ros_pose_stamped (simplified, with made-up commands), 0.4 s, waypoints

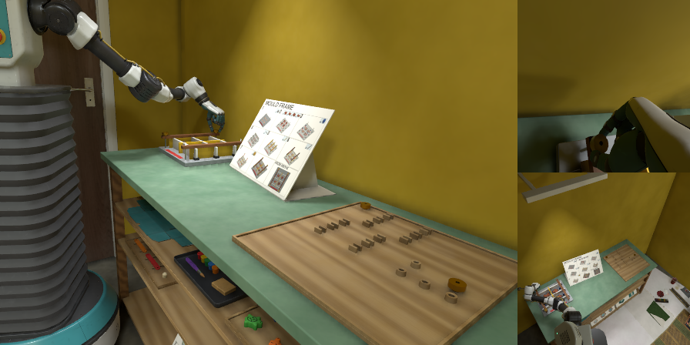R 386 -693 874, 1 0 -100, -20 -98 -1, 10, tips 16 28 124, 15 64 125, 7 43 65, -10 41 57, -22 41 52. Base. Camera -1259 -631 1126, 95 -16 -27, -15 -99 5
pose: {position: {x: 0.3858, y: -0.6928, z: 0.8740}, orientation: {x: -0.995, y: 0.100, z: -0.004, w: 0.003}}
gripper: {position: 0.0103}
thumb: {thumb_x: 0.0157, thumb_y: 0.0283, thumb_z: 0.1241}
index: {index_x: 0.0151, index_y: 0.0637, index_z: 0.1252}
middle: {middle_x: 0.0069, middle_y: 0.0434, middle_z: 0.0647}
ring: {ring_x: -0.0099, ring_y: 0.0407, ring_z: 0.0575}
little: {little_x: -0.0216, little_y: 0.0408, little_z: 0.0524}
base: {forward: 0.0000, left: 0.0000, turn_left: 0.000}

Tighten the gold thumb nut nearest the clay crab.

pose: {position: {x: 0.3861, y: -0.6923, z: 0.8736}, orientation: {x: -0.953, y: 0.303, z: -0.001, w: -0.001}}
gripper: {position: 0.0000}
thumb: {thumb_x: 0.0190, thumb_y: 0.0578, thumb_z: 0.1121}
index: {index_x: 0.0204, index_y: 0.0347, index_z: 0.1123}
middle: {middle_x: 0.0069, middle_y: 0.0444, middle_z: 0.0627}
ring: {ring_x: -0.0099, ring_y: 0.0410, ring_z: 0.0568}
little: {little_x: -0.0212, little_y: 0.0409, little_z: 0.0521}
